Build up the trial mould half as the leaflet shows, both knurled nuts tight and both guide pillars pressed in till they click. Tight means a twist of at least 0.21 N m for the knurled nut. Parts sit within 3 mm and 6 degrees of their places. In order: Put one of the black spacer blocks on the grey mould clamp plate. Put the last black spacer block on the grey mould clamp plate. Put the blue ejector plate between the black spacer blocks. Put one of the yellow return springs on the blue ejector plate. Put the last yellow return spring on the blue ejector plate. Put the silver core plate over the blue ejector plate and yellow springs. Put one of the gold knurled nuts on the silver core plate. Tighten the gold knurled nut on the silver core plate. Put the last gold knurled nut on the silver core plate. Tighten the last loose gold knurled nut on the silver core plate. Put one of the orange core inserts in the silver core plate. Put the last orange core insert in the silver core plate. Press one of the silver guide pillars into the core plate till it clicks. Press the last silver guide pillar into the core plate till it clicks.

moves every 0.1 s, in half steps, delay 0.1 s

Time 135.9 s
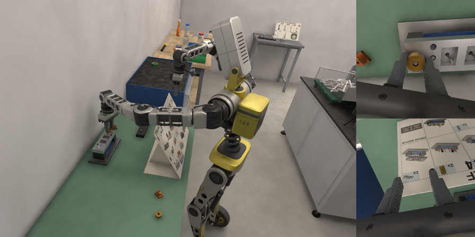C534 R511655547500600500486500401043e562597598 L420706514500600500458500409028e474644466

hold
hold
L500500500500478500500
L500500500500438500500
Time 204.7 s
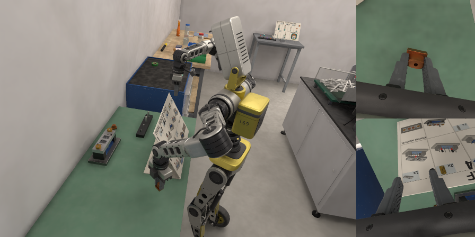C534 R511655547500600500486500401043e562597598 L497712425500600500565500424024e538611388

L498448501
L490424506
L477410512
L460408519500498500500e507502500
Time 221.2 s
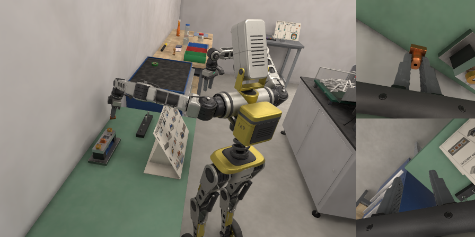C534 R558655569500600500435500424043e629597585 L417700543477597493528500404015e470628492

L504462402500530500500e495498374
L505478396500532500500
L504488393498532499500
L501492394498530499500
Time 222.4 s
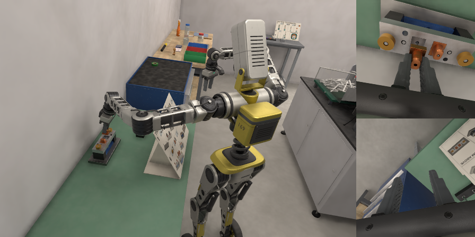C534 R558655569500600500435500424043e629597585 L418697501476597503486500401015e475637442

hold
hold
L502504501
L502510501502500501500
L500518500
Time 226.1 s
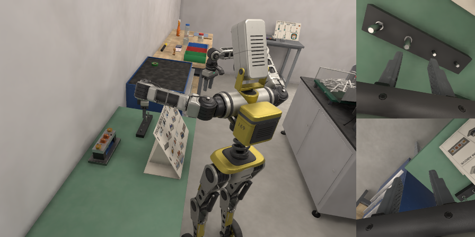C534 R558655569500600500435500424043e629597585 L464708564499600500510500401042e471629497

L506502510
hold
hold
hold
L497520501
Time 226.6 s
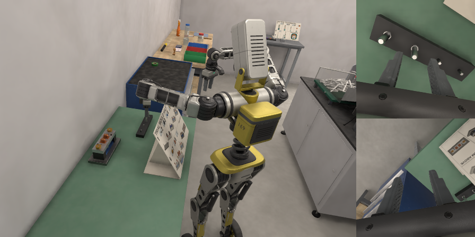C534 R558655569500600500436500424043e629597585 L467709568500600500511500401042e472629500

L495538502
L496542503
L499530502
L500516500
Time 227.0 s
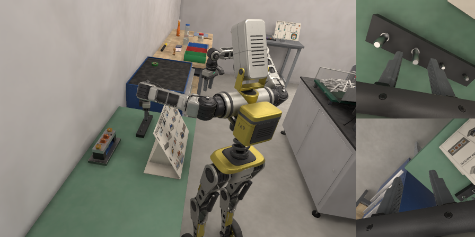C534 R558655569500600500435500424043e629597585 L466715568500600500511500401042e472632501

hold
hold
L500500500500500500460
L500500500500500500460
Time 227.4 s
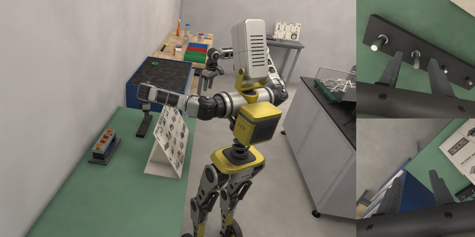C534 R558655569500600500435500424043e629597585 L466717568500600500511500401042e472633502

L500500500500500500469
hold
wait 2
L500486500
L500472500
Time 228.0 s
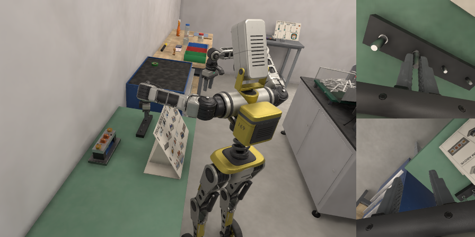C534 R558655569500600500435500424043e629597585 L466717568500600500511500401011e472633502

L500464500
L502462501
L502458501
L499460502
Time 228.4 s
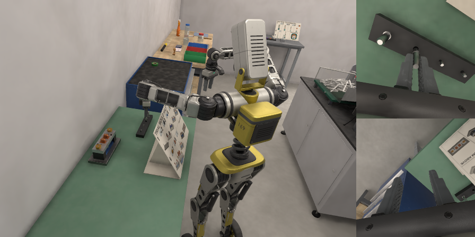C534 R558655569500600500435500424043e629597585 L466710568500600500511500401011e472631500

L500474500
hold
hold
hold
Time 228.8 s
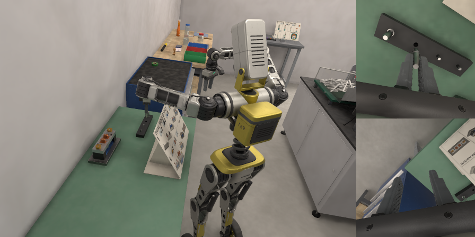C534 R558655569500600500435500424043e629597585 L466704568500600500511500401011e472628499

L497474496e500482496
L494446488
L477430465
L460434439
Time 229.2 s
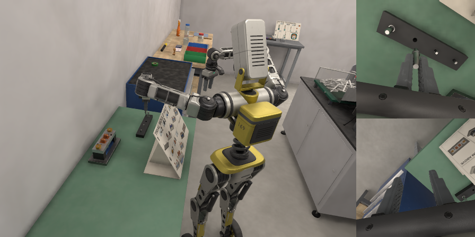C534 R558655569500600500435500424043e629597585 L465699567500600500511500401011e471625497

L446452422
L442474413
L438492407
L436500406
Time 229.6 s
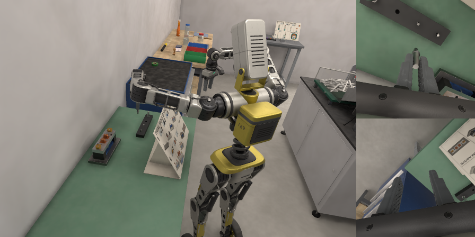C534 R558655569500600500436500424043e629597585 L455688551500600500511501401011e468623481

L437504404
L440504403
L441500406
L439496405
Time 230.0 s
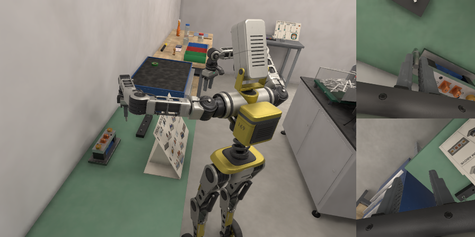C534 R558655569500600500435500424043e629597585 L439689528500600500511500401011e468628464

L439498405
L439500405500498500500
L441500406
L441500406
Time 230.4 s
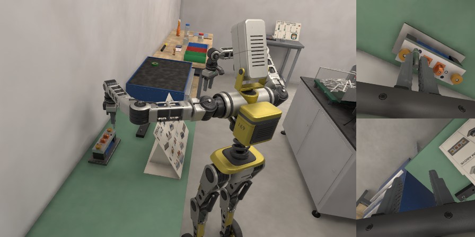C534 R558655569500600500435500424043e629597585 L426688507500600501512501401011e471632452

L440500407
L443504411
L457520436
L474534461
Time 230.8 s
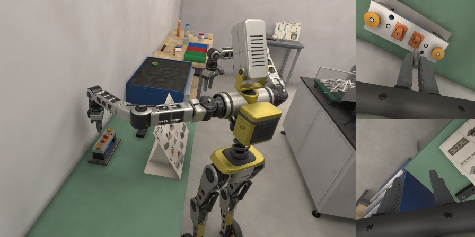C534 R558655569500600500435500424043e629597585 L413689488500600501512501401011e473634447

L488532483
L495522496
L498514499
L499508502
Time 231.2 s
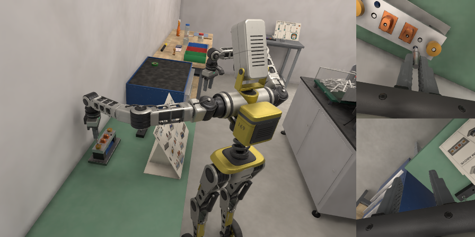C534 R558655569500600500435500424043e629597585 L411695485500600500512500401011e473634447

hold
hold
hold
L500504500
L502508501
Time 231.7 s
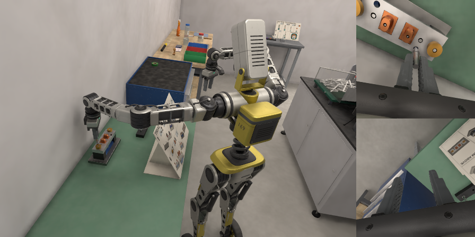C534 R558655569500600500435500424043e629597585 L411696485500600500512500401011e473634448

L502512501
L500514500
L498516499
L501518498
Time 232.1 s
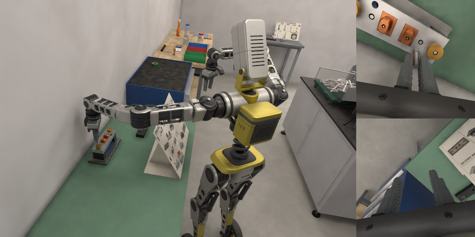C534 R558655569500600500435500424043e629597585 L411698485500600500512500401011e472634448

L500516500
L500512500
L500510500
L500512500
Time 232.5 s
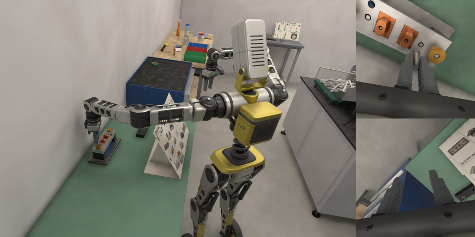C534 R558655569500600500435500424043e629597585 L411701485500600500512500401011e472635448

L500512500
hold
L500508500
L500502500
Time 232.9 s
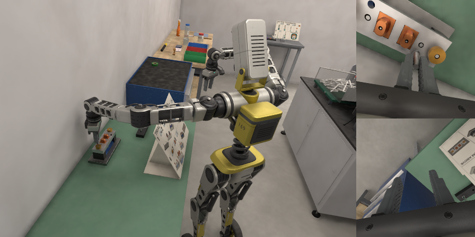C534 R559655569500600500436500424043e629597585 L411702485500600500512500401011e472634449

L502498501
L502494501
L502492501
hold
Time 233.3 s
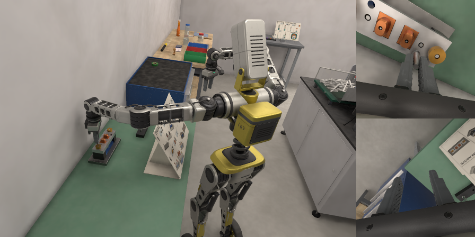C534 R558655569500600500435500424043e629597585 L411702485500600500512500401011e472635448

hold
L502492501500500500515
L502492501500500500513
hold
L501500498
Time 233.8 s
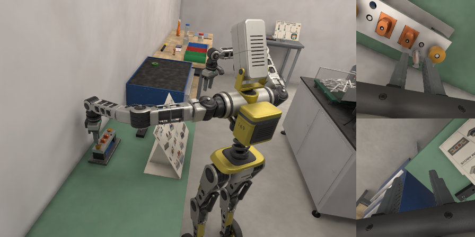C534 R558655569500600500435500424043e629597585 L411700485500600500512501401024e472635448

L499490497
L500464500
L508448515500500500518
L524454542
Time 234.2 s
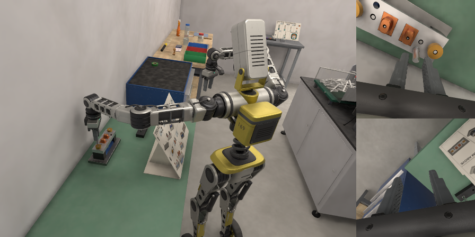C534 R558655569500600500435500424043e629597585 L411695485500600501512501401026e473634447

L537476566
L546502581
L552518587
L553520589
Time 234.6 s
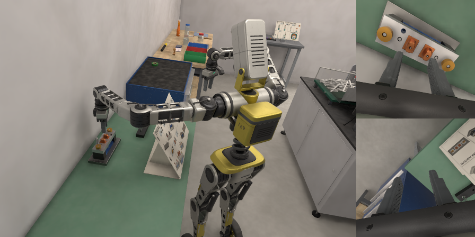C534 R558655569500600500435500424043e629597585 L420692500500600500512500401042e472634449

L553520589
L553518589
L551518588e489488552
L549518588e490484559
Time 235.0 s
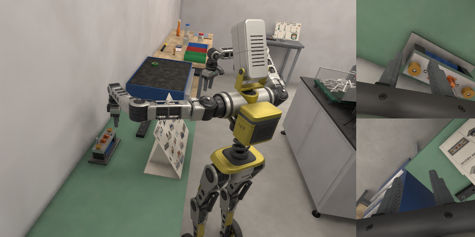C534 R558655569500600500435500424043e629597585 L432696519500600500512500401042e470632457

L549518588e490486564
L549516588e493494567
L552518587e495496571
L552518587e499500572
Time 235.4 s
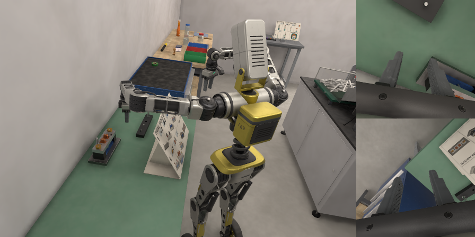C534 R558655569500600500435500424043e629597585 L443700538500600500512500401042e468630471

L554518587
L554520587
L550518590
L548514589
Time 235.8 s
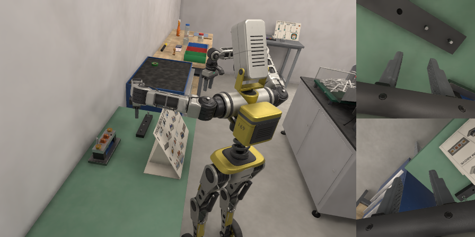C534 R558655569500600500435500424043e629597585 L454704557500600500512500401042e468630487

L548514587
L548512585
L542512571
L530510549
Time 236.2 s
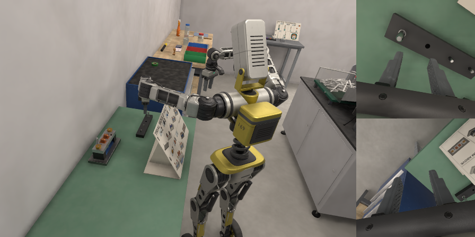C534 R558655569500600500435500424043e629597585 L465707576500600500512500401042e474632505

L517506530
L509504518
L504502511
hold
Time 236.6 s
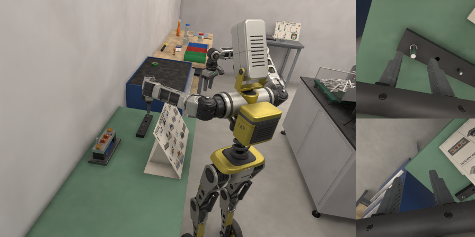C534 R558655569500600500436500424043e629597585 L469709582500600500512500401042e478634513

hold
hold
L497520501
L499538502
L500540500
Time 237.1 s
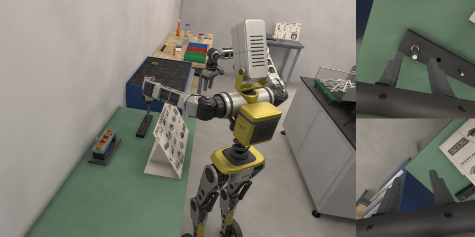C534 R558655569500600500435500424043e629597585 L468710582500600500512500401042e478635514

L500530500
L500516500
hold
hold
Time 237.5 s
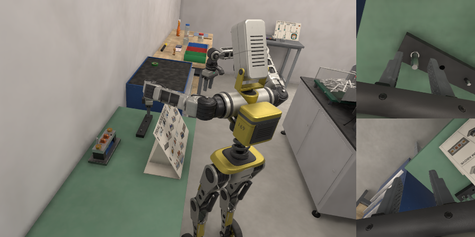C534 R558655569500600500435500424043e629597585 L468717583500600500512500401042e479639515

L500500500500502500460
L500500500500500500460
L500500500500500500467
hold
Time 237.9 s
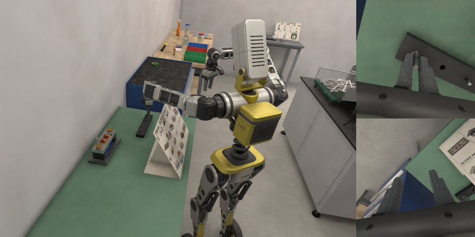C534 R558655569500600500435500424043e629597585 L468717583500600500512500401011e479638515

hold
hold
L500486500
L500472500
L500464500
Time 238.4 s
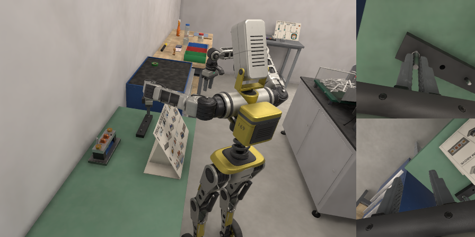C534 R558655569500600500435500424043e629597585 L468716583500600500511500401011e479638515

L500464500
Re500498500 L500460500e499474497
L500458500
L500472500
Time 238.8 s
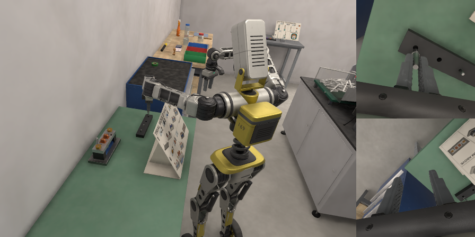C534 R558655569500600500435500424043e629597585 L468708583500600500511500401011e478634513

hold
hold
hold
L492482485
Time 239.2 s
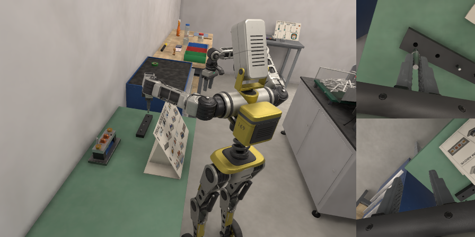C534 R558655569500600500435500424043e629597585 L468704583500600500511500401011e478632513

L481464469
L467466443
L455480421
L448486409
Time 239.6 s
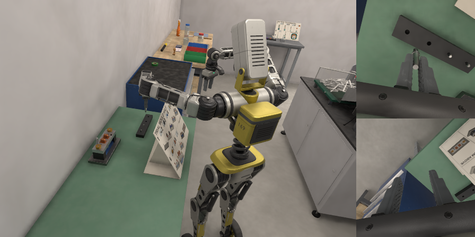C534 R558655569500600500436500424043e629597585 L463699574500600501511501401011e474629506

L447486406498500499500
L450486405
L450488405
L449488407
